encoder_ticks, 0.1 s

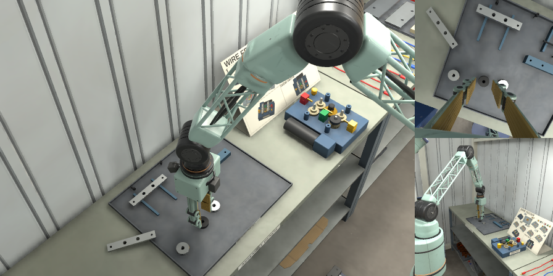R joints -31 48 103 -1 29 18, 695 399 846, 0 -1 -100, 26 -97 1, 51. Torso joints 146. Base. Camera 122 929 2099, 46 -46 -76, -73 -69 -3
1692,2594,3224,2033,2379,2248,51,146,0,0,2048

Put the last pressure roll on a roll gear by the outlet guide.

1696,2595,3231,2044,2364,2235,51,146,0,0,2048
